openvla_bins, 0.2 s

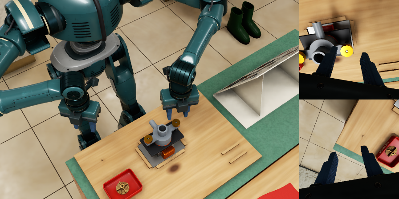R -204 84 1073, 0 58 81, 98 18 -13, 44. L 91 49 1118, 0 58 81, 98 -16 12, 44. Base. Camera 1103, 0 -58 -81

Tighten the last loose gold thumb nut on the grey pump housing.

128 128 128 128 128 128 103 135 103 139 128 128 128 102 128 128 128
